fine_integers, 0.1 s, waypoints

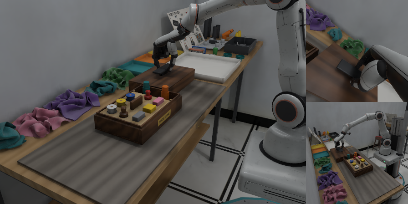R 639 -258 109, 2 0 -100, 100 -7 2, 21, tips 21 37 177, 21 96 178, 9 62 90, -14 58 81, -31 59 73. Camera 150 904 536, 38 -81 -44, -90 -43 1
63902,-25836,10867,22840,21292,252,2091,2128,3671,17650,2130,9566,17810,943,6218,9019,-1436,5847,8115,-3053,5886,7337

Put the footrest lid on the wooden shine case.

63973,-25859,12239,22830,21270,273,578,2355,6151,17022,2493,7061,17096,943,6444,8902,-1463,6041,7970,-2995,5884,7296
